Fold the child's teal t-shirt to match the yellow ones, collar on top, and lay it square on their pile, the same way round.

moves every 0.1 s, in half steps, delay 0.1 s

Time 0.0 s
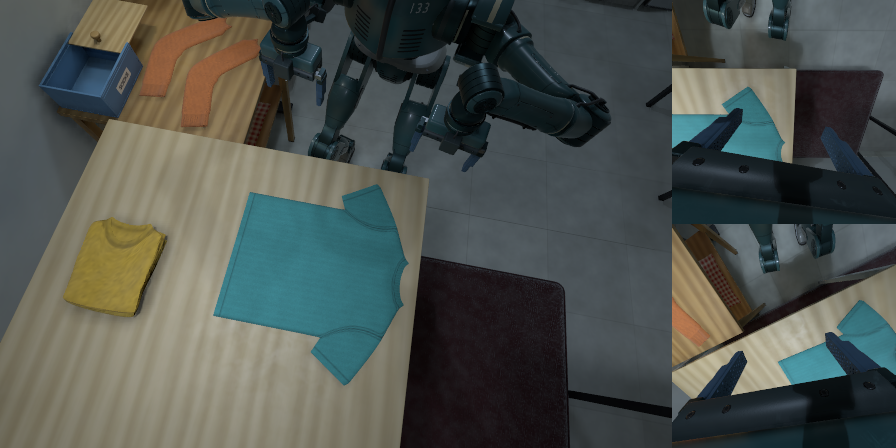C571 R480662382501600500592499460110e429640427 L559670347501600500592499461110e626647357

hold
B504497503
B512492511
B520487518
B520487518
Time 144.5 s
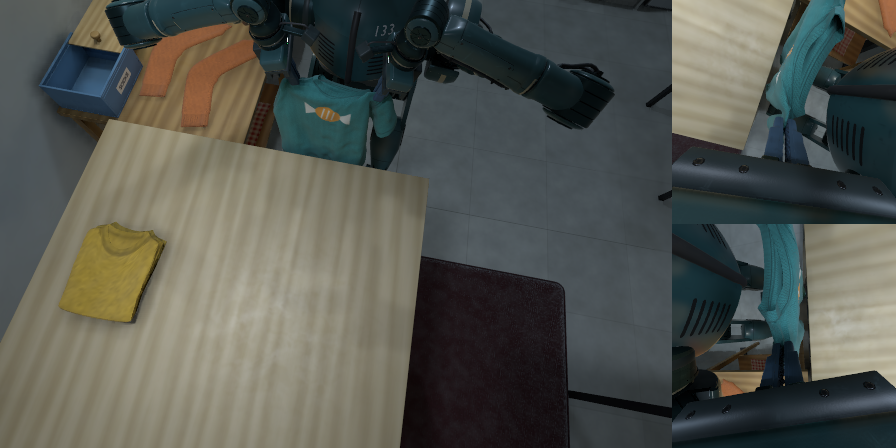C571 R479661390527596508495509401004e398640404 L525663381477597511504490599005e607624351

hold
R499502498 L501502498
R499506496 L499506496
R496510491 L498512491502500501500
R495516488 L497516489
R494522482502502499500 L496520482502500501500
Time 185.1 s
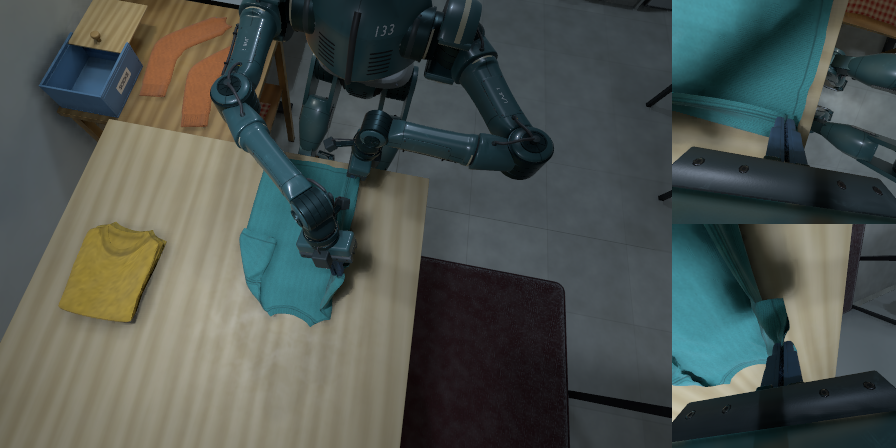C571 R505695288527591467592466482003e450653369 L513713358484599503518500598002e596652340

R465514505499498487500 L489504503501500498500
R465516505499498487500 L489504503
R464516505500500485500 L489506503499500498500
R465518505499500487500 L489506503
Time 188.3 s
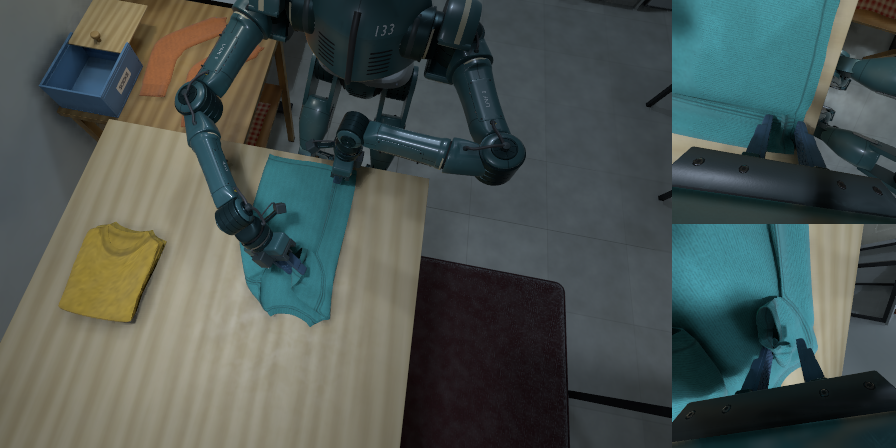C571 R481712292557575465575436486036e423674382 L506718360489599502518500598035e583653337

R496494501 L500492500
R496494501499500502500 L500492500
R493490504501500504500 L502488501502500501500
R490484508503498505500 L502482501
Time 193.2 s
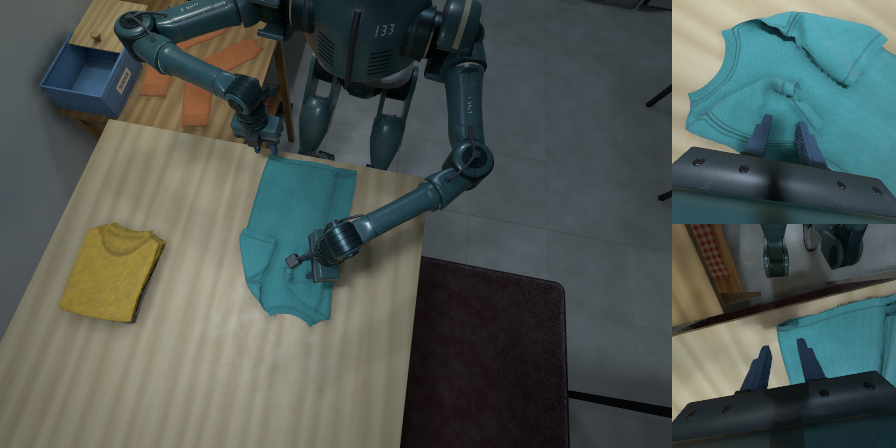C571 R459706371507600500598493481036e392657413 L486717295466594496486499599034e570659337

L482506504
L485502502
L482502504499500502500
L480500505
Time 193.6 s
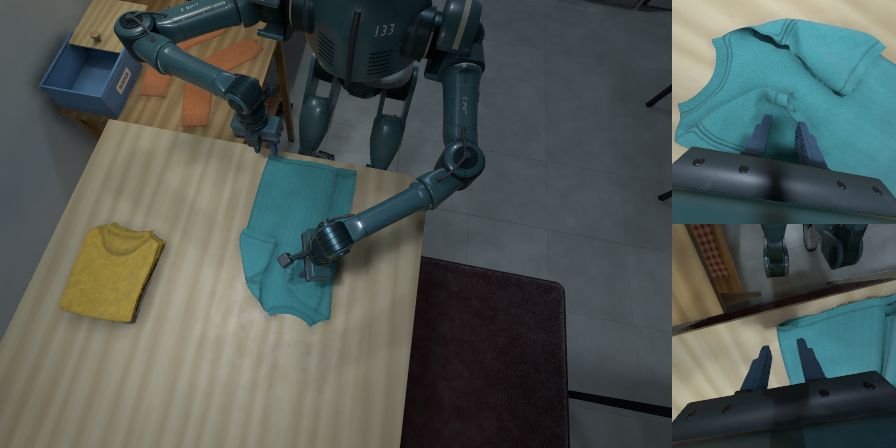C571 R459706371507600500598493481036e392657413 L482718296466594496486499599034e566660337

L480500505
L478500505499500502500
L478500505
L478500505
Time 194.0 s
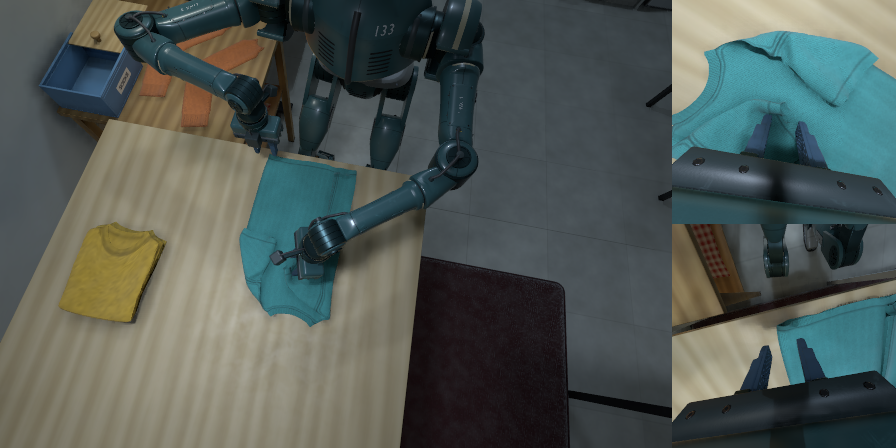C571 R459706371507600500598493481036e392657413 L477718297464593496486499599034e563660337

L478500505499500502500
L478500507
L478500505
L478500505499500502500
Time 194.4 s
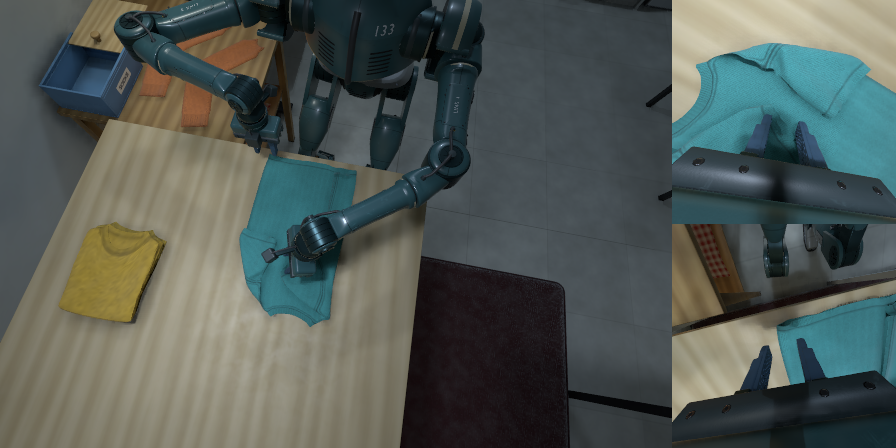C571 R459706371507600500598493481036e392657413 L473718298463593496486499599034e559661338

L478500507
L480502505
L480500505
L487494503
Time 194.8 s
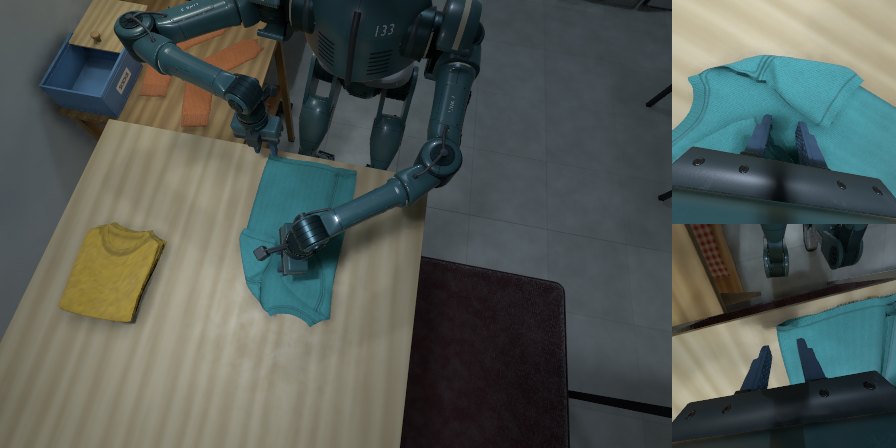C571 R459706371507600500598493481036e392657413 L468718299463593496486499599034e555661339

L493488502499502502500
L493478504499504502500
L488472507500506500500
L482472512500506500500
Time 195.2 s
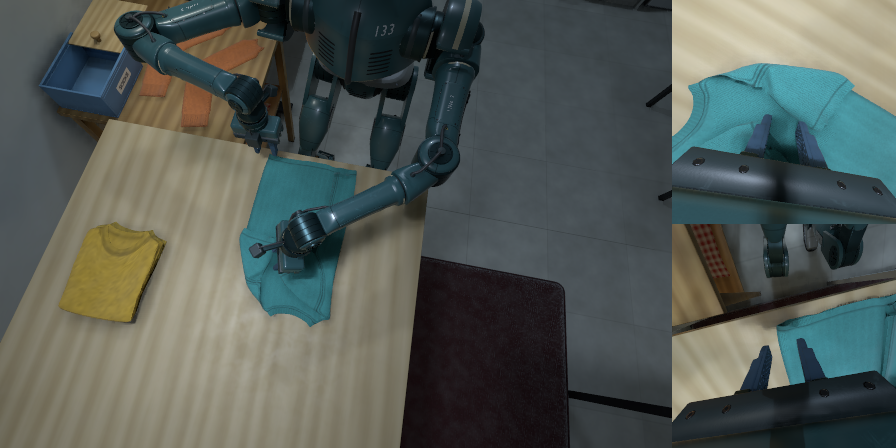C571 R459706371507600500598493481036e392657413 L466715300462592496488499599034e553660339

L480478513500508500500
L475482516499510502500
L472482520499510502500
L472486520499508502500
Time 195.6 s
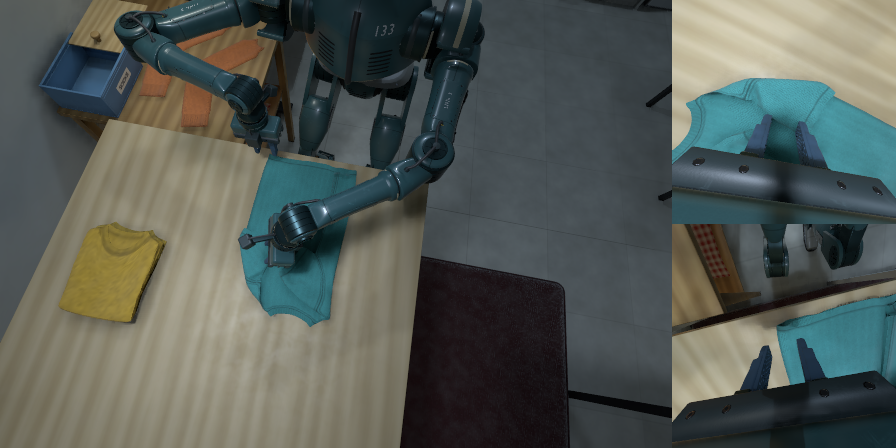C571 R459706371507600500598493481036e392657413 L462710303461592499494499600034e550658340

L470490519499508502500
L475496516500506500500
L484498512500504500500
L492500506
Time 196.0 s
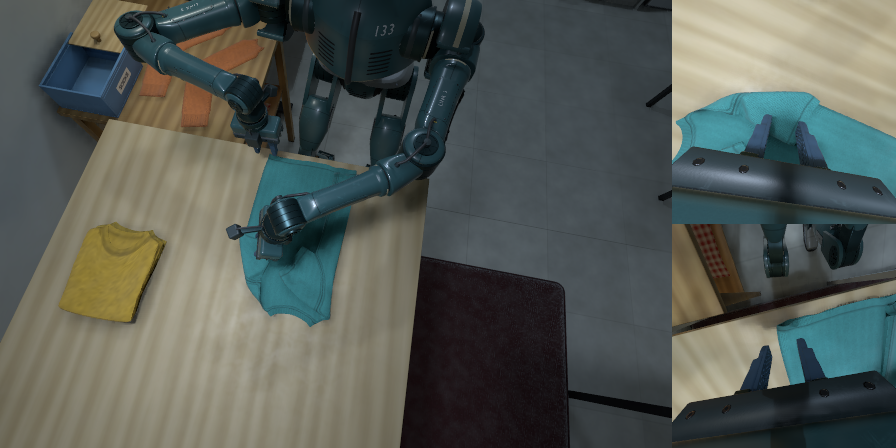C571 R458706371507600500598493481036e392657413 L456709307461592500499499600034e545657341

L498500501
hold
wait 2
R500502500500500500503 L500504500500500500503
R500508500 L499506502500502500500
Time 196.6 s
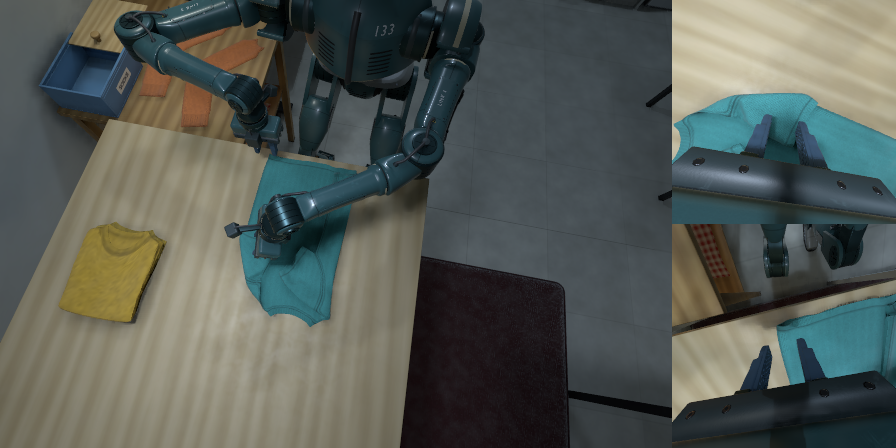C571 R459706371507600500598493481036e392657413 L456709307460592501500499600034e545657342

R500516500499500502496 L501512502501502498500
R500522500501500504500 L501516504501502498494
R500524500501500504500 L503522505501502498500
R500524500501500504500 L503522505501504498500
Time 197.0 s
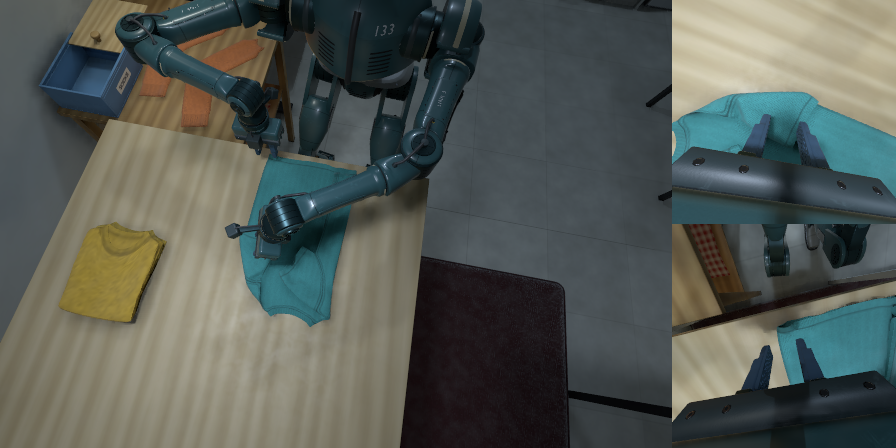C571 R459709371506600500598494481034e392658412 L456711307461592501501499600034e544658342

R500526500 L503522505
R500526500499500504500 L501520504501502498500
R502524501501500504500 L501520502499502498500
R502522501 L501518504499502498500
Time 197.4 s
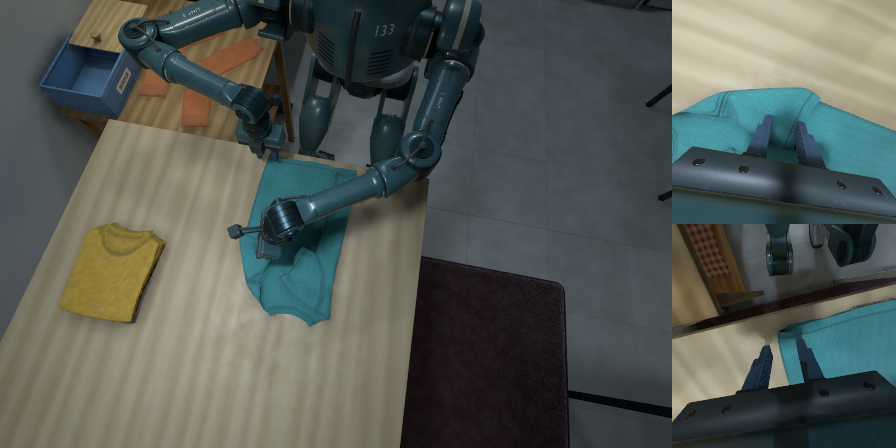C571 R458714371503600500598497481034e393660411 L456716308462593502503499600031e544660342

R500518500501500502500 L501514502501502498500
R501512498499500502500 L499510502
hold
R500502500
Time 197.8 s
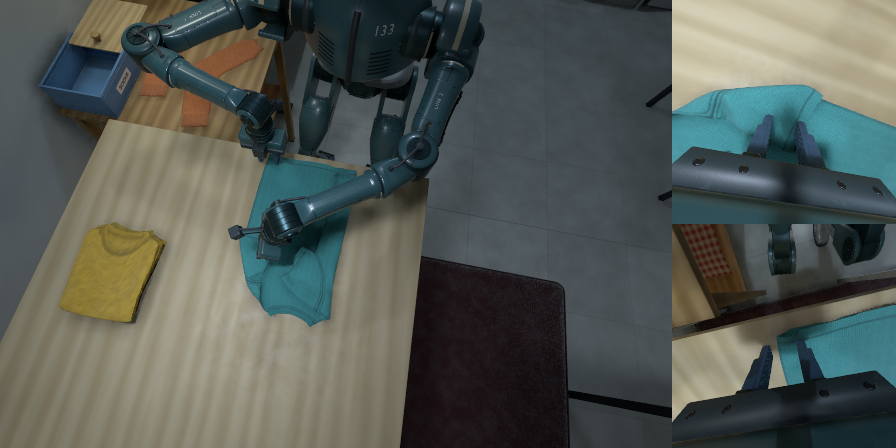C571 R459718371501600501598499481034e394662410 L456718309464593503504499600031e543662342

hold
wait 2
R500502500 L500502500
R500504500 L498504499
R500506500 L498508499
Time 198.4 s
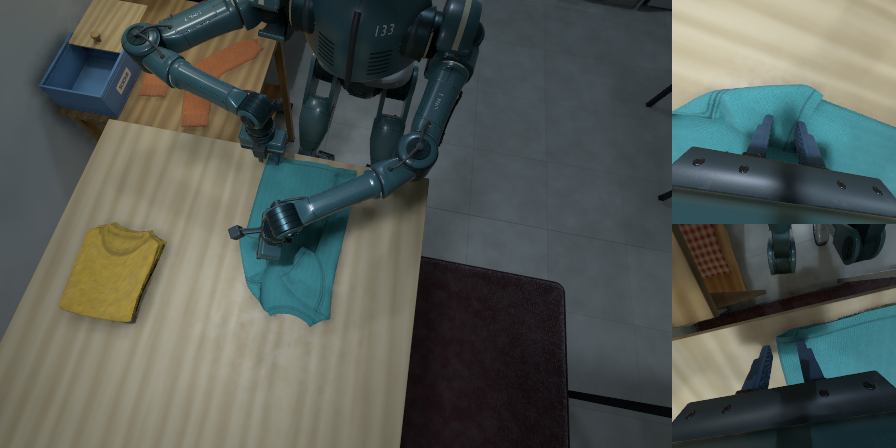C571 R459719371501600500598499481034e394662410 L456719309464593503504499600031e543662342

R500506500 L498508501
R500506500 L498506501
R500506500 L496506501
R500506500 L496508499
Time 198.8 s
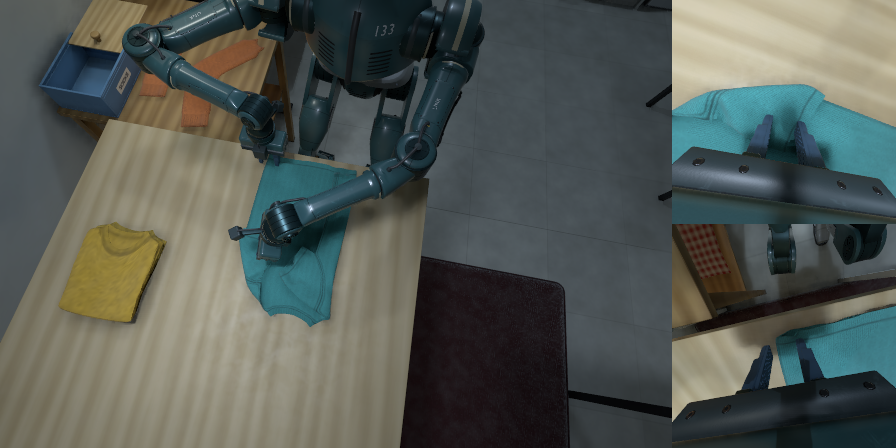C571 R459720371501600500598499481034e394663410 L456720309464593503504499600031e543662343

R500506500 L498506499
R500508500
hold
R500506500
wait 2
R500506500500500500467 L498506499500500500490
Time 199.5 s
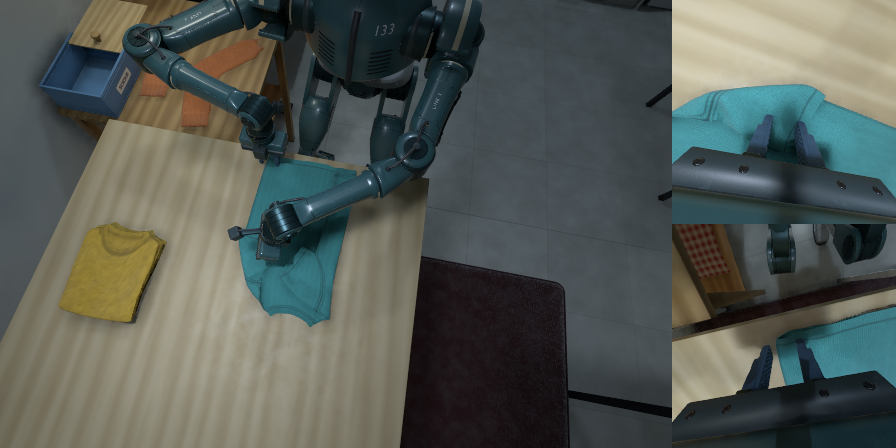C571 R459720371502600500598498481033e394663410 L456720309464593502504499600031e542663343

L498508499500500500490
R498506501501500502500 L500508500500500500490
L500506500501500498490
L500508500501500498490
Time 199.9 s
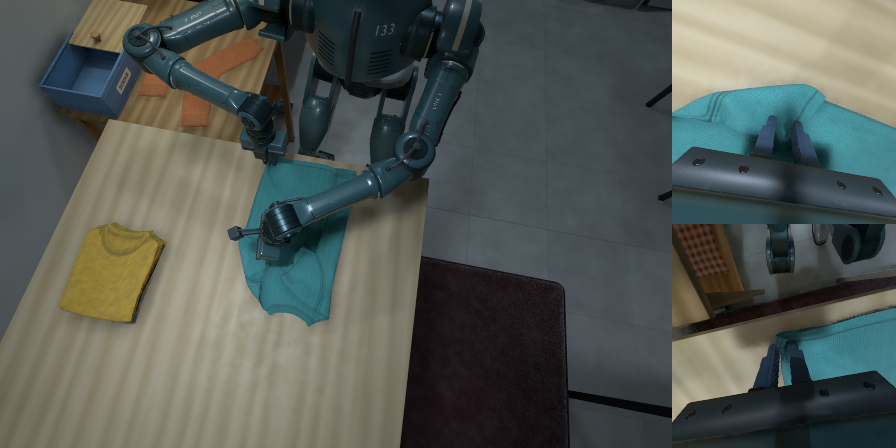C571 R459720371502600500598498481010e394663410 L455720309463593502504499600022e542663343

L499508502501500498493
L499508502500500500494
L500508500
hold
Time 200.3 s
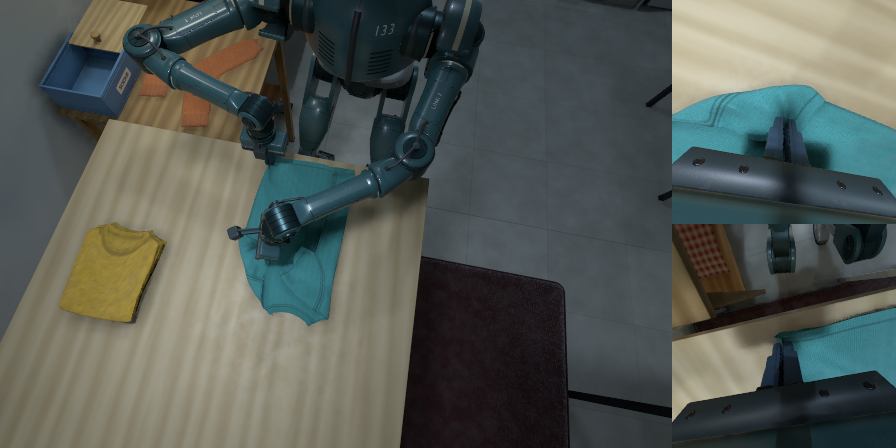C571 R459720371501600500598499481003e394663410 L455720309464593502504499600005e542662343

hold
hold
hold
hold
hold
hold
L500510500
hold
L500508500
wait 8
L500510500
hold
L500508500
hold
hold
hold
hold
hold
hold
L500510500
hold
L500508500
hold
hold
hold
hold
hold
L500510500
hold
L500508500
hold
hold
hold
hold
hold
L500510500
hold
L500508500
hold
hold
hold
hold
hold
L500510500
hold
hold
R498504501 L498508499501502498500
R500502500 L498504499
R500496500 L496498499498504499500
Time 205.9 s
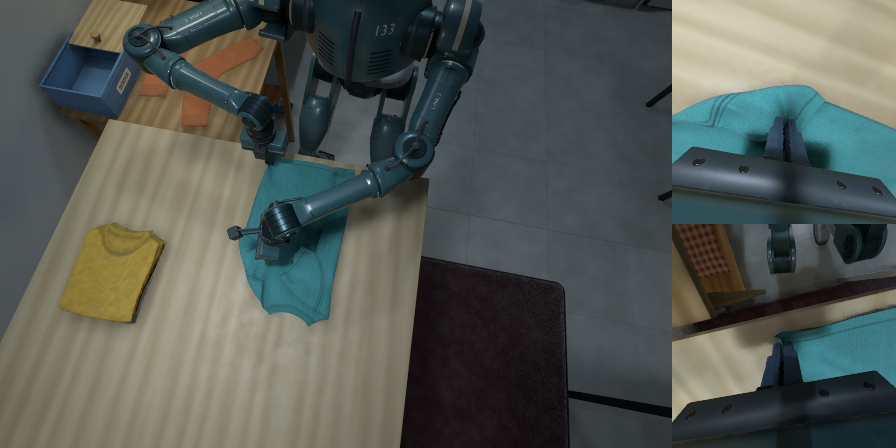C571 R459720371501600500598499481003e394663410 L455720309464593502505499600005e542662343

R502490501501500502500 L494492498496504499500
R504484501501500504500 L492484498496506499500
R506482500501500504500 L495476497494508498500
R507480498501500504500 L495474495494508498500
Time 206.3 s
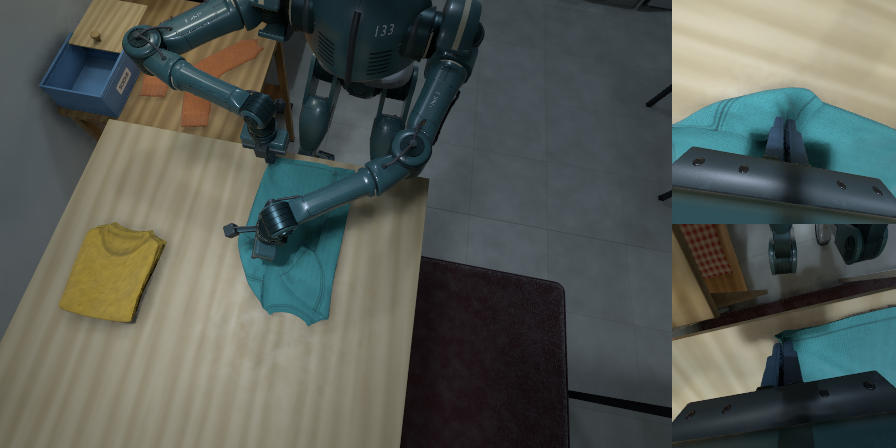C571 R460717371499600501598501481003e395662408 L454717308465594501509502600004e540660344

R509480496501500504500 L495474495494508498500
R509482496500500506500 L496472493492510498500
R511486497500500506500 L498474491492512498500
R513486499502500507500 L501476490492512498500
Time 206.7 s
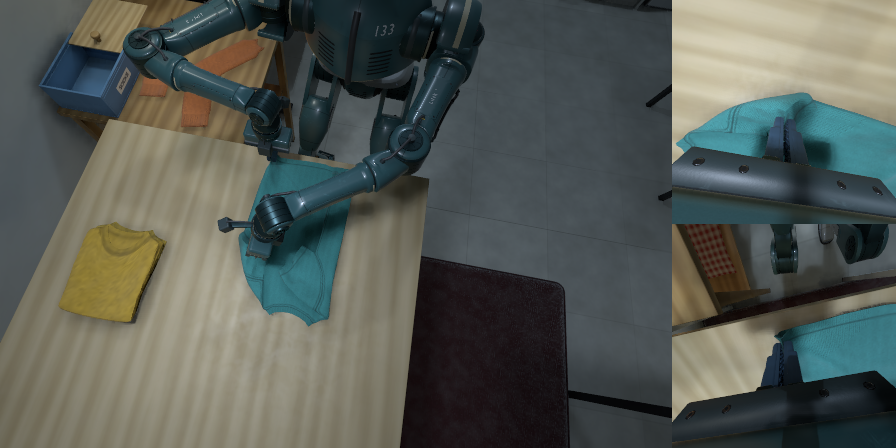C571 R462713370495600501598505481003e397660403 L453712307466594499516507598004e538657345

R513488497502500507500 L501476488490512499500
R513488497502500509500 L503474488490512499500
R516490496502500509500 L505476487490512497500
R518490496504500509500 L508476486490512497500
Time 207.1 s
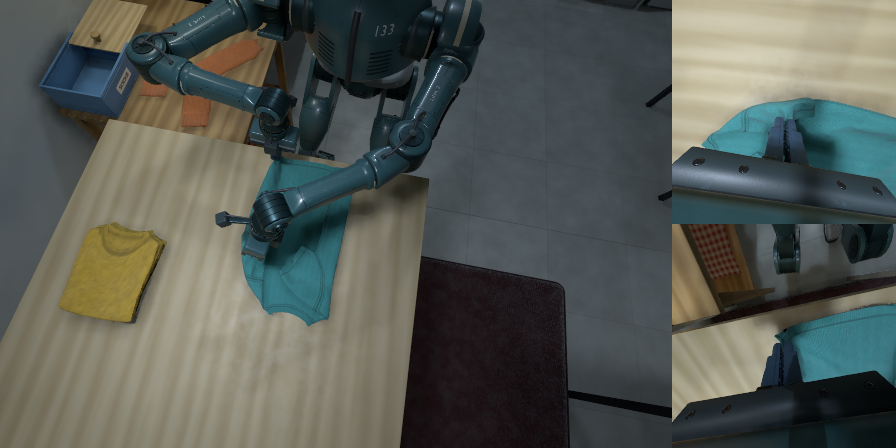C571 R464711370490599503598510482003e400658399 L454707305467594496524513596004e538655344

R519492497504500509500 L510478486492512498500
R522492495501500511500e528486466 L510478484492512498500
R522494495502500509500e529478466 L511480482492510498500
R518496496502500507500 L510482484492508498500
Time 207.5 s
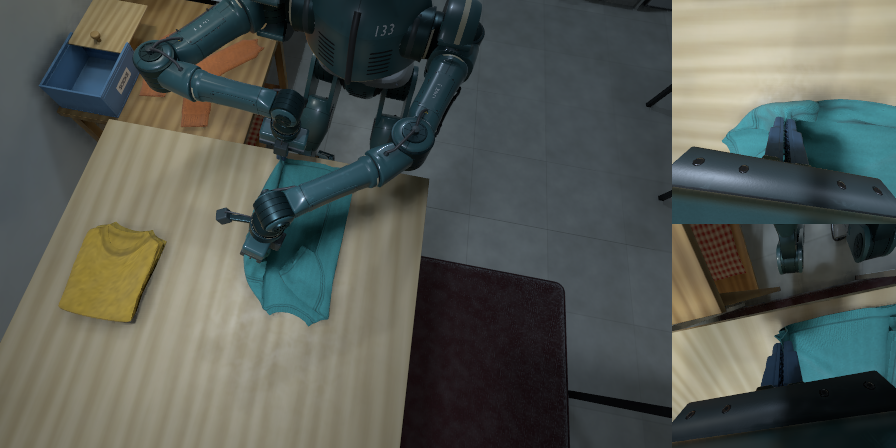C571 R469709369483598504597518482003e406656392 L456702302468594493533518593004e539652344

R513498497501500504500 L511488488494506498500
R509498498499500504500e514484487 L508492492496506499500e507494498
R506500500 L505496495
R504500499 L501498498
